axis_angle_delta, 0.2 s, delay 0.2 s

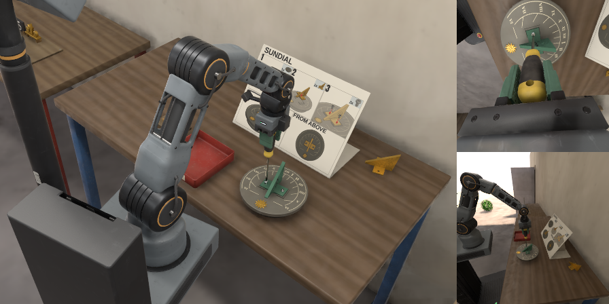R 482 -100 1066, 0 0 -100, 99 -13 0, 31. Base. Camera -531 -476 1982, 66 33 -67, 47 -88 3

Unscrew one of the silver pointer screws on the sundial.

position: 0.2 -0.1 0.1; rotation: 0.00 0.00 -1.00 51.7; gripper: 0.1
base: 0.0 0.0 0.0
